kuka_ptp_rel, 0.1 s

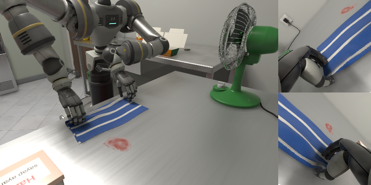R joints -16 123 -23 122 -13 -24 135, 470 -416 870, 2 0 -100, 100 -6 2, 35, tips 13 15 104, 18 63 105, 3 63 106, -11 64 102, -23 65 92. L joints 80 -5 -95 99 27 -100 99, 474 -183 870, 3 0 -100, -100 2 -3, 36, tips 12 -15 105, 18 -64 106, 4 -63 105, -10 -64 102, -23 -66 92. Torso joints 215. Camera 1020 -676 1227, -62 66 -42, 73 68 -1

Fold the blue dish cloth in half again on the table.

R: PTP_REL {A1 1.33, A2 0.72, A3 -0.83, A4 0.56, A5 0.35, A6 0.38, A7 0.11}
R: GRIP(35.6)
L: PTP_REL {A1 0.35, A2 0.02, A3 0.60, A4 0.56, A5 0.38, A6 -0.67, A7 -0.21}
L: GRIP(35.4)
